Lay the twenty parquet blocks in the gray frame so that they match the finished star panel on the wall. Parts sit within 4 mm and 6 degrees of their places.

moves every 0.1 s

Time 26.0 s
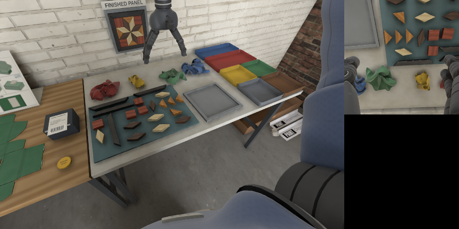C548 R490576409500600500405500468152t500408677i515590678m485590678e590482369

R499499499
hold
R500499498
Re501499503
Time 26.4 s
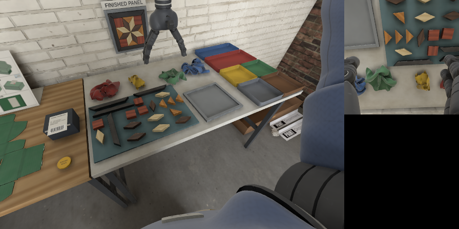C548 R490576409500600500405500468152t500408677i515590678m485590678e590483369

Re501497504
Re501496505
Re501497505
R499499499e501495505
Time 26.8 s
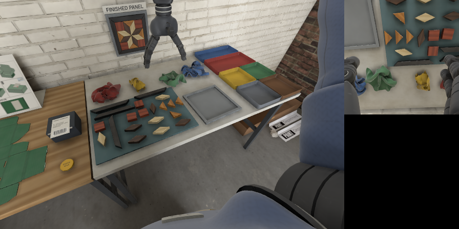C548 R490582409500600500405500468152t500408677i515590678m485590678e591486370

Re501494506
Re502493506
Re501493506
Re501493506
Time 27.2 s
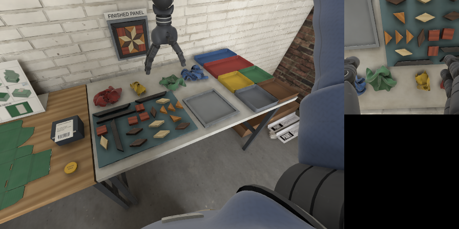C548 R490590409500600500405500468152t500408677i515590678m485590678e591490372

Re501493506
Re501493506
Re501493506
Re501492506
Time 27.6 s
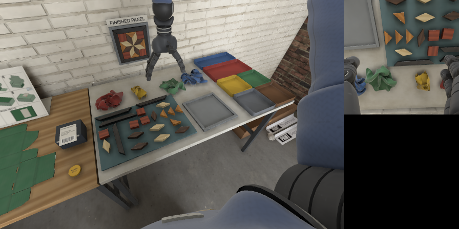C548 R490599409500600500405500468152t500408677i515590678m485590678e591495374

Re501492506
Re501492506
Re501493505
Re500495504
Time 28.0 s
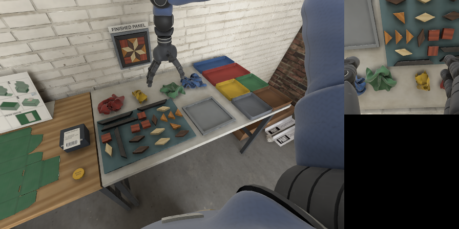C548 R490608409500600500405500468152t500408677i515590678m485590678e591499376

R499498498e500496503
Re501497503
hold
Re501500502
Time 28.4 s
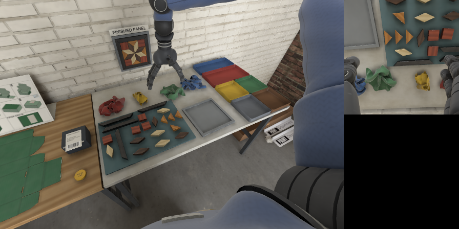C548 R490611409500600500405500468152t500408677i515590678m485590678e590500377

hold
hold
hold
hold
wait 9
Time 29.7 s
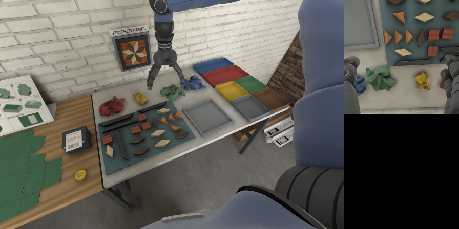C548 R490612409500600500405500468152t500408677i515590678m485590678e591501377

R498504501500498500500t500503500i500497500m500497500e496497500
R496514504501494500500t500512500i500489500m500489500e492500502
R492535509501485500500i500488500m500488500e485515510
R489556515500475500500t500510499i500489499m500489499e480528516
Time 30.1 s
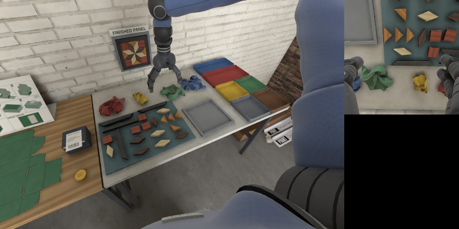C548 R488620412500600500410500457140t500418677i515581679m485581679e586502379

R488572519500468500500t500508499i500490499m500490499e474536519
R489579518501463500500t500507500i500489500m500489500e473538518
R491576514501461501500t500506500i500488500m500488500e476536515
R493566508501462501500t500506500i500487500m500487500
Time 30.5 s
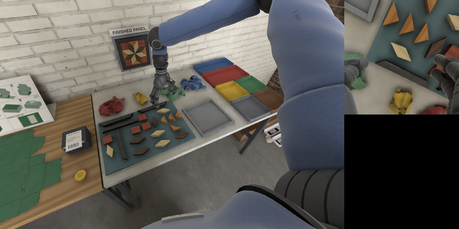C548 R484653419501600499444499417119t500427677i515568678m485568678e574516386

R496549503502468501500t500507500i500488500m500488500
R498534501502475501500t500508500i500488500m500488500e495525506
R499519500501485501500t500508500i500488500m500488500
R500509499501494501500t500509500i500488498m500488498
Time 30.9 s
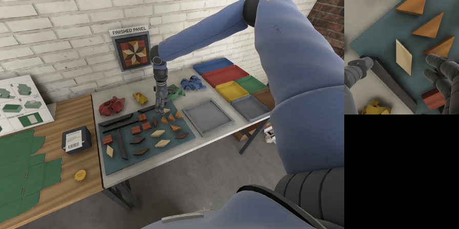C548 R483670421500600499478499402096t500435677i515553678m485553678e570526389

R499502499501498500500t500509500i500488492m500488492
Rt500510500i500488487m500488487
Rt500510500i500488485m500488485
Rt500510498i500489489m500489489
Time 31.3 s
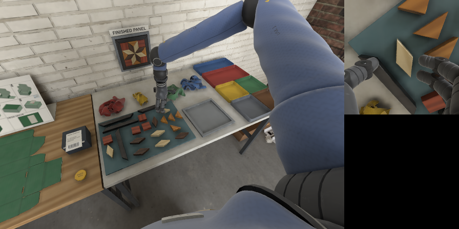C548 R482670421500600500480500402068t500446677i515537666m485537666e569526389

Rt500512491i500490494m500490494
Rt500512486i500497498m500497498
R499497498t500512484i500497499m500497499
R499497497t500511489
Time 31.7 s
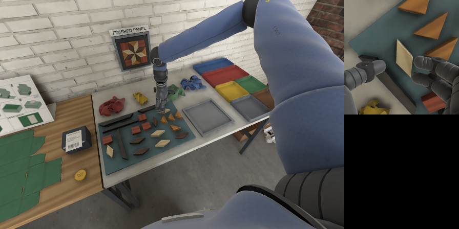C548 R482670421500600500480500402045t500462664i515529660m485529660e569526389

Rt500508495i500498500m500498500
Rt500502503i500498500m500498500
Rt500502503i500493498m500493498
Rt500499499i500499500m500499500
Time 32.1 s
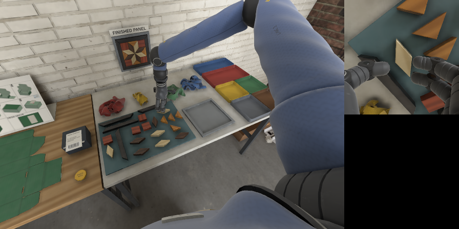C548 R482670420500600500480500402036t500468661i515527660m485527660e569526389

R498501498t500503497i500501500m500501500
R497507497500499500500i500503501m500503501
R497511497
R498511498t500501500
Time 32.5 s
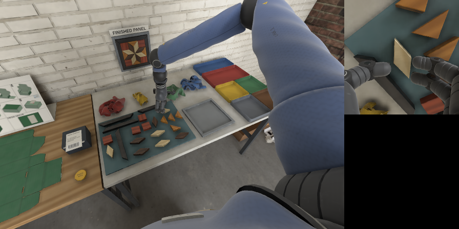C548 R482673420500600500481500402034t500471658i515527660m485527660e568528389

R499509499
R499509499
R499507499
hold
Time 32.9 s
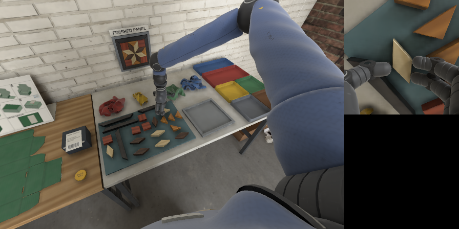C548 R481678420500600500481500402034t500471659i515527660m485527660e567531390

R500500499
Rt500504500i500496500m500496500
Rt500505500i500495500m500495500
Rt500505500
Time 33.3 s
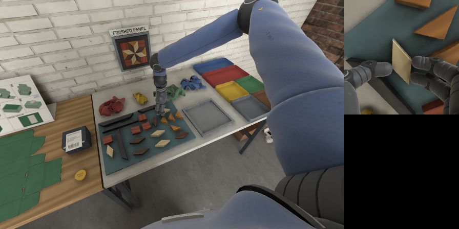C548 R481678420500600500481500402029t500473659i515525660m485525660e567532390

Rt500499500i500500499m500500499
R499498499t500502498i500498499m500498499
R499494499
R499490498t500503499
